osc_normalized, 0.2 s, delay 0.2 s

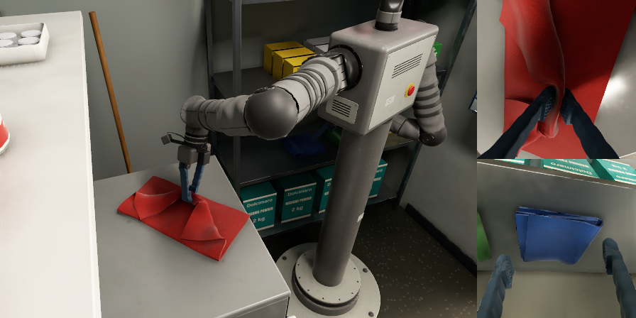R 325 -241 142, 48 0 -88, 0 100 0, 124. L 176 620 349, -13 31 -94, 29 -90 -33, 4. Camera -480 994 1037, 61 -52 -60, -65 -76 0

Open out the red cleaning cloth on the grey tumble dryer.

[0.000, 0.000, 0.000, 0.000, 0.000, 0.000, -1.00, 0.000, 0.000, 0.000, 0.001, 0.004, 0.001, 1.00]
